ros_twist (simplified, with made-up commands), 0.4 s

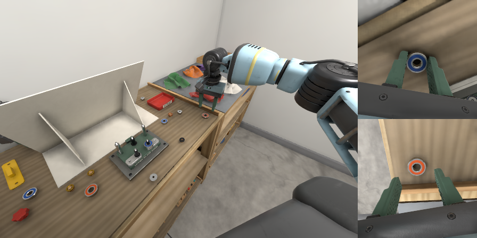R 621 -315 936, 0 0 -100, 76 66 0, 53. L 688 403 887, 17 -2 -98, -12 -99 0, 31. Base. Camera 203 -28 1290, 71 -25 -66, -33 -94 0

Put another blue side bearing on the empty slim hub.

right_twist: {linear: {x: 0.000, y: 0.000, z: 0.000}, angular: {x: 0.00, y: 0.00, z: 0.00}}
right_gripper: {position: 0.053}
left_twist: {linear: {x: -0.005, y: 0.002, z: 0.054}, angular: {x: 0.00, y: 0.00, z: 0.00}}
left_gripper: {position: 0.000}
cmd_vel: {linear: {x: 0.000, y: 0.000}, angular: {z: 0.000}}
